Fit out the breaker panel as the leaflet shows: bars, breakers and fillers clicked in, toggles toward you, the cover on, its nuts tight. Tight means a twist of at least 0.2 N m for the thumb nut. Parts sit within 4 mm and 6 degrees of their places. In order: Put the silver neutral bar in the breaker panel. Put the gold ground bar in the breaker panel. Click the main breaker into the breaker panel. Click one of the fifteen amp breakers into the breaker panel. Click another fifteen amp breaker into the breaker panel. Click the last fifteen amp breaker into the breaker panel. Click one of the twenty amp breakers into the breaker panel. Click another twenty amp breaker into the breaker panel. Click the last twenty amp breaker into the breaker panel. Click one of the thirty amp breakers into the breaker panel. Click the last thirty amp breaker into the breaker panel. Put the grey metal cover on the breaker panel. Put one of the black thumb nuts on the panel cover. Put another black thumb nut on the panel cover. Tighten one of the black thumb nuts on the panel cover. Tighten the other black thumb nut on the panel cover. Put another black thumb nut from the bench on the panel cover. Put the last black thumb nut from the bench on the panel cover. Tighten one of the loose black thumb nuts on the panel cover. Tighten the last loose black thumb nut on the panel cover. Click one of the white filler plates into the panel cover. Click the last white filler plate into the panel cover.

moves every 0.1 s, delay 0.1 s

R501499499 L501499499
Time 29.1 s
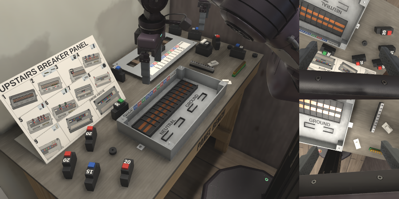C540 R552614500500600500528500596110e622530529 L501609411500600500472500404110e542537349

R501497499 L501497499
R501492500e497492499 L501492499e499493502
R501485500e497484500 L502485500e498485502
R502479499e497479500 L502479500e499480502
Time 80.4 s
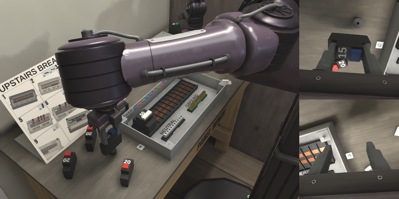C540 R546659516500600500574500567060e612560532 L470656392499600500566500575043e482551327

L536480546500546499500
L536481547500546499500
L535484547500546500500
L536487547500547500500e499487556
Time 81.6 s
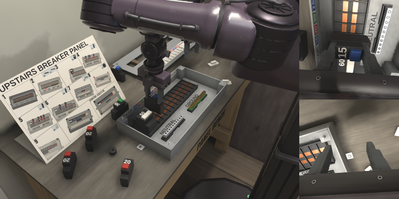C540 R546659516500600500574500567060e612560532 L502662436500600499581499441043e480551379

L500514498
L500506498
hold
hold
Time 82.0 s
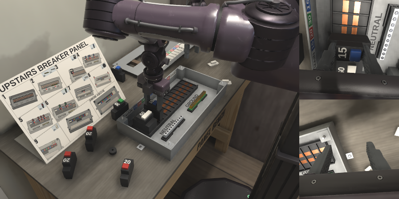C540 R547659516500600500574500567060e612559532 L502666436500600500581500441043e480554380

hold
hold
L500499498
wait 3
L498499495
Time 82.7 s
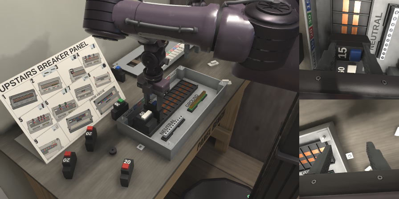C540 R546659516500600500574500567060e612559532 L502666435500600500581500441043e480554380

L496500492501500500500
L496502491
L496504492
L497506495
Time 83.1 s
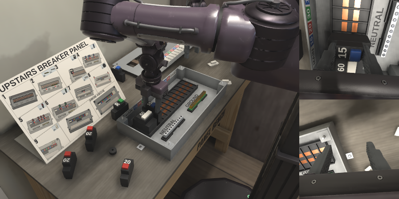C540 R546659516500600500574500567060e612559532 L500667433500600501581500441043e479554377

L499507498
L500506499
L501505498
L501504498
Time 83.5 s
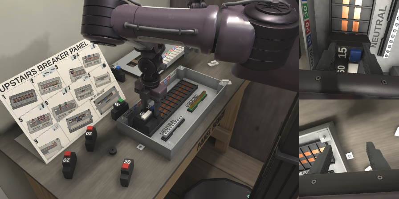C540 R546659516500600500574500567060e612559532 L500671432500600500581500441043e479556377

L501503497
hold
hold
L501498497
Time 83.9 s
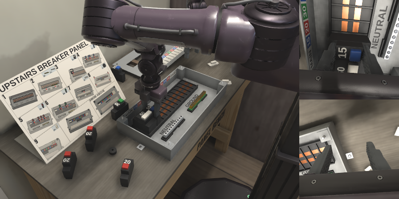C540 R546659516500600500574500567060e612560532 L499671432500600501581500441043e479556377

L501495497
L501494497
hold
hold
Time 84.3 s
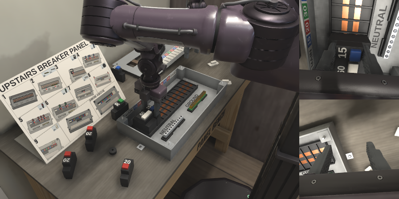C540 R546659516500600500574500567060e612559532 L499670432500600501581501441043e479555377

L500499498
hold
L501497498
L501495498
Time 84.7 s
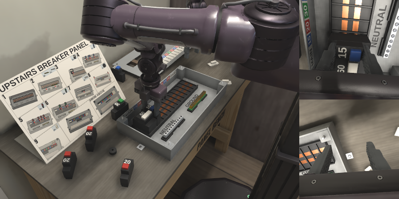C540 R546659516500600500574500567060e612559532 L499670432500600501581500441043e479555377

L501490497
L501486497
L500490498
hold
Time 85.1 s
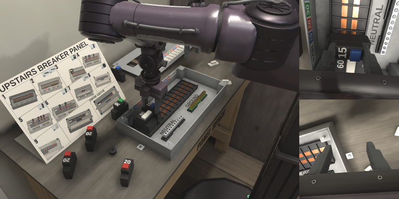C540 R547659516500600500574500567060e612559532 L500666432500600501581500441043e478553375

hold
L499501499498500498500
L498504500497500496500
L498505500497500496500
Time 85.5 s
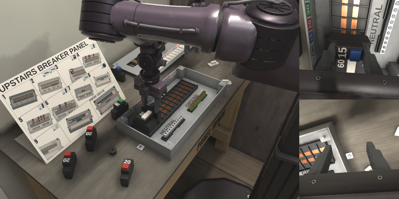C540 R547659516500600500574500567060e612559532 L500666432503600499581497441043e478553376

L498504500498500498500
L500504499499500499500
L500505499
L500503499
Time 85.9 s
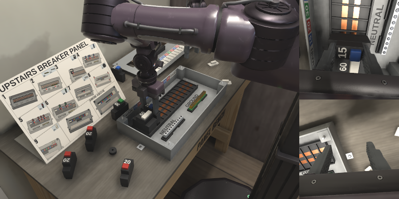C540 R546659516500600500574500567060e612559532 L499669432506600496581493441043e479555378

L499500500
L500501499502500503500
L502503498504500506500
L502504498503500505500
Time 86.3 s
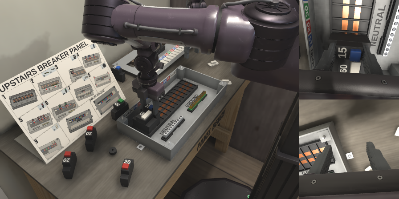C540 R546659516500600500574500567060e612559532 L499670432503600498581496441043e479555378

L501505498
L500506499
L499504499
hold
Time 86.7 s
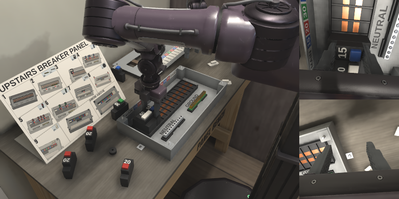C540 R547659516500600500574500567060e612559532 L499671432500600500581500441043e479556377

hold
hold
L498501499
L499499498
hold
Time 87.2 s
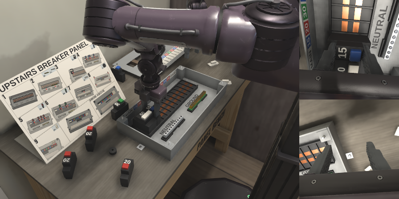C540 R547659516500600500574500567060e612560532 L499671432500600500581500441043e479557377

hold
hold
L499499498500500500515
L499499499500500500514
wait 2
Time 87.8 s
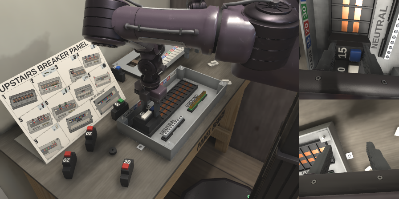C540 R547659516500600500574500567060e612560532 L499671432500600500581500441044e479556377

hold
hold
hold
hold
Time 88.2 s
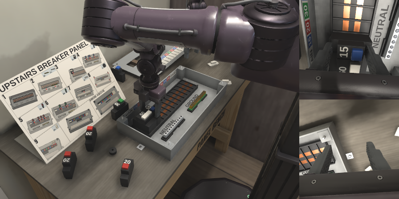C540 R546659516500600500574500567060e612559532 L499671432500600500581500441057e479556377

hold
hold
L500493498
L500484497
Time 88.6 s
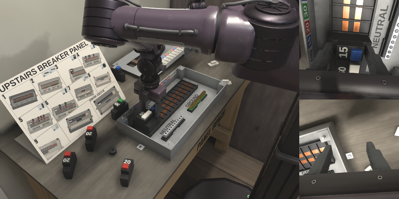C540 R546659516500600500574500567060e612559532 L499671432501600500581500441057e479556377

L496473494500499500500
L491467489500497500500
L479472479500495500500
L469482471500493500505e496483466
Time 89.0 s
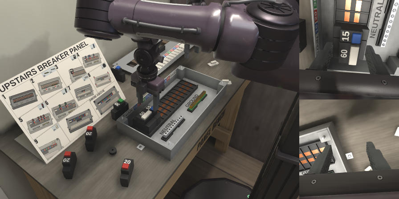C540 R547659516500600500574500567060e612559532 L494658428500600500583500445057e477548368

L468493470500491500500
R500499499 L473500475500492500500
L482505482500495500500
L491506490500498500500e499508490
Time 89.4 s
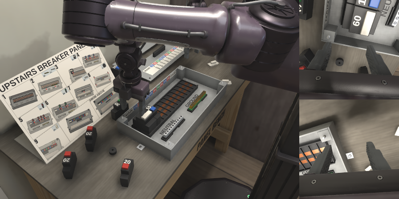C540 R546659516500600500574500567060e612560532 L483657418500600500589500454062e476545358

L497504495500499500500
hold
hold
L500500498
L500500498500500500503
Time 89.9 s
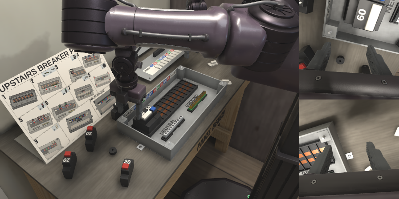C540 R546659516500600500574500567060e612560532 L482658416501600500589500455062e476547355

hold
hold
B501500500
L501499499500500500494 B506499500
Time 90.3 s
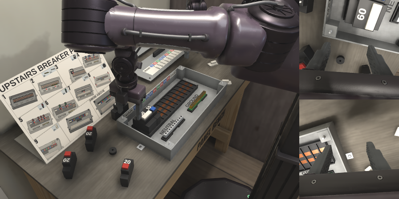C540 R546659516500600500574500567060e612560532 L481659416501600500589500455065e476547355

B516497500
B527494500
L497502501500500500504 B535493499
B540492499
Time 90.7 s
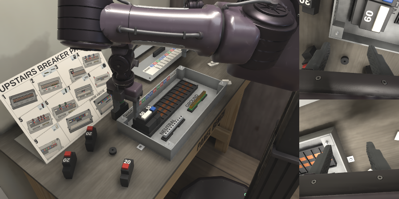C540 R542659519499600500574500567060e606560536 L477658419500600501589500455065e471547359

L500500500 B541492499
B538492500
B532494499
B522495499
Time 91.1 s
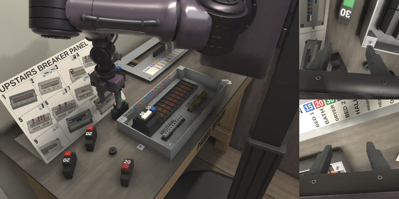C540 R527660531500600500575500567060e593560546 L462659432501600500589499454059e457547370

B511498500
hold
hold
hold
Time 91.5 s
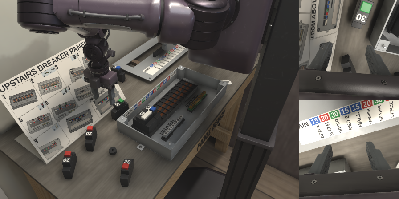C540 R523659534500600500575500567060e589560550 L457659435500600500589500454059e452547373

hold
hold
hold
hold
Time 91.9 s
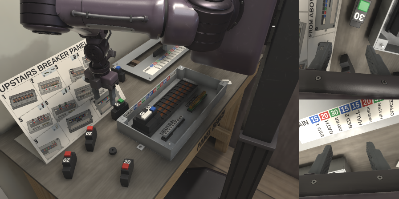C540 R523659534500600500575500567060e588560550 L457659435500600500589500454059e452547374

hold
R502499499
R504499505500503500500
R507499513500506500500
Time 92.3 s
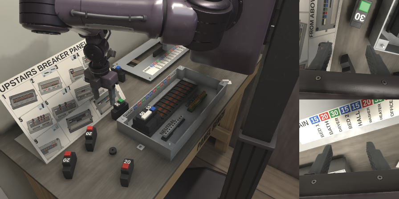C540 R523659535500600500575500567060e588560550 L457659435500600500589500454059e452547374

R513500526500511500500
R521502537500516500500
R526501543500519500500
R528500545500520500500
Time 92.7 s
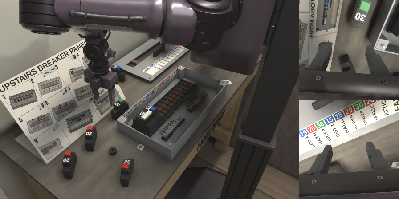C540 R528660546500600500584500554060e595559548 L457659435500600500589500454059e452547374

R529499546500519500500
R530499546501519500500
R528498546501520500500
R525498546501520500500
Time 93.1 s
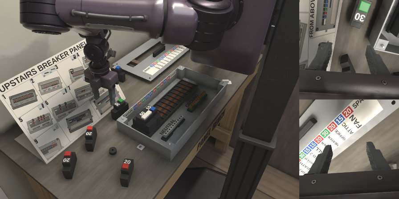C540 R542660569500600500597500523060e604557545 L457659435500600500589500454059e452547374

R525499546500519500500
R526500545500519500500
R527500544501520500500
R526500543501519500500
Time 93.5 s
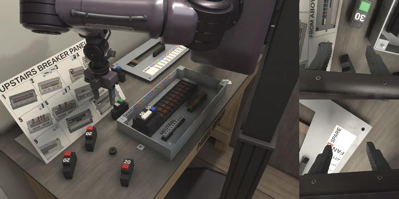C540 R553660590500600500600500493060e603557546 L457659435500600500589500454059e452547374

R524502538501517500500
R519504530501514500500
R513506517501509500500
R507506508
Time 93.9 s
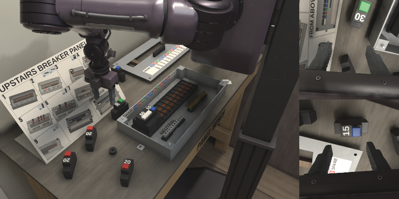C540 R562662604500600500596500471060e598559547 L457659435500600500589500454059e452547374

R503503502500501500500
hold
hold
hold
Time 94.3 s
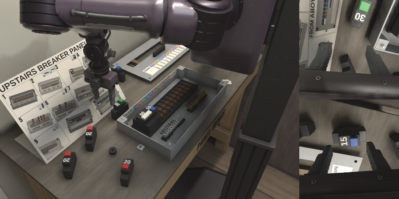C540 R564664607500600500594500467060e596560548 L457659435500600500589500454059e452547373

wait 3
R500498497
hold
hold
R501499499
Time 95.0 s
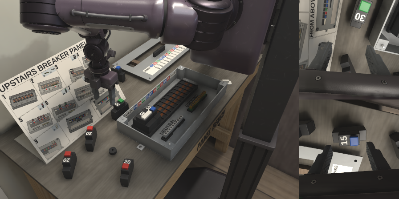C540 R564663606500600500595500467060e597560548 L457659435500600500589500454059e452547374

R501501499
R501505500
R502511500
R502517500501500500500
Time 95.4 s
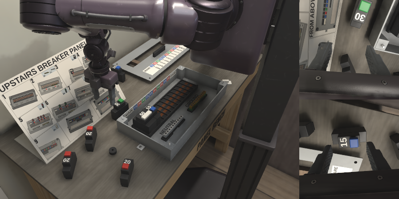C540 R564665607500600500595500467060e596561548 L457659435500600500589500454059e452547374

R502519500
R500516499
R500511499
R500507498
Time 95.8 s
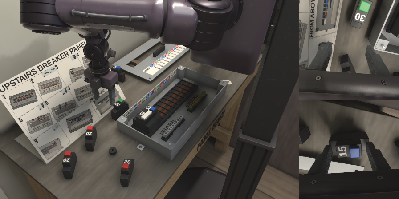C540 R564673607500600500594500467060e592564549 L457659435500600500589500454059e452547374

R501504498500500500460
R501502498500500500460
R500500498500500500460
hold
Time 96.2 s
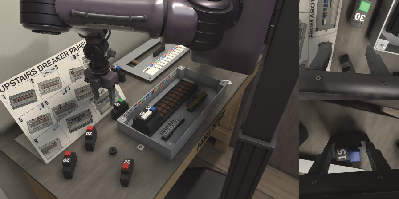C540 R564675607500600500594500467060e591565549 L457659435500600500589500454059e452547374

hold
hold
hold
hold
R500499498501500500460
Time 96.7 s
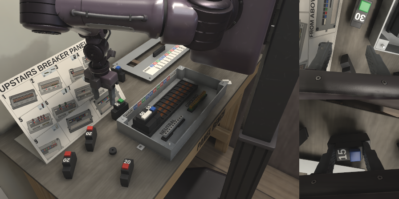C540 R564675607500600500594500467044e591565549 L457659435500600500589500454059e452547374

R501499498501500500490
R501499499500500500490
R501499499500500500490
R500499499500500500500
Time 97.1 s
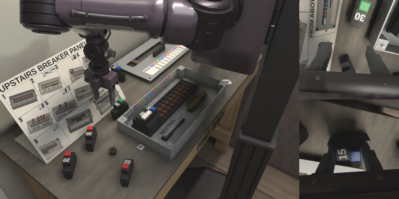C540 R564675607500600501594500467043e591565549 L457659435500600500589500454059e452547374

hold
hold
R500496498
R500493498
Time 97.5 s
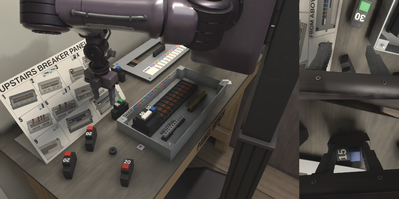C540 R564675607500600501594500467043e591565549 L457659435500600500589500454059e452547374

R500488497
R501484495500499500500
R499481492500493500500
R496481486500485500500
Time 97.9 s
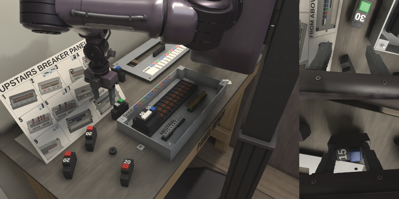C540 R564670606500600501595500469043e594563548 L457659435500600500589500454059e452547373

R494482479500471500500
R492483473500459500500
R490484470500452500500
R489486468500449500500
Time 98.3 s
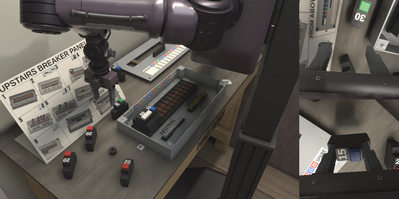C540 R561663597500600501598500518043e602558546 L457659435500600500589500454059e452547373

R488488467499448500500
R488489467499448499500
R489490466500448500500
R490491465500448500500
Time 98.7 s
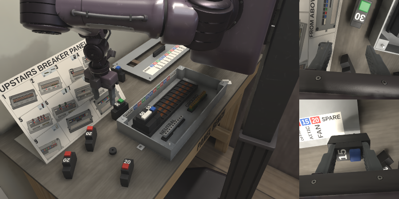C540 R555658583500600500556500583043e608555544 L457659435500600500589500454059e452547374

R489491464500448500500
R487491464500448500500
R487493465500449500500
R486494465500449500500e498504501
